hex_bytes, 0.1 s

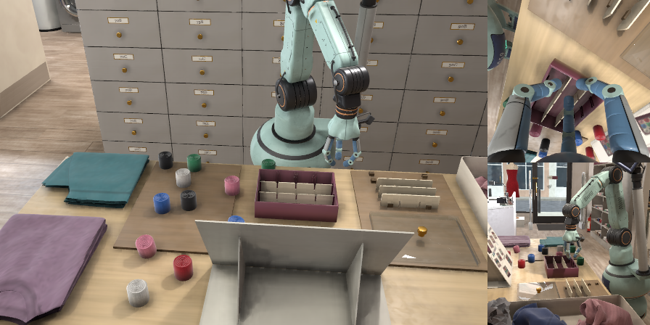R 278 689 1138, -1 100 3, -10 3 -99, 27, tips 0 -21 147, 19 11 146, -18 11 146. Base. Camera 822, 0 52 85, 100 1 0

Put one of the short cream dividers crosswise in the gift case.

9057CA7F6800800800CC1800800800800800800800800800800800800
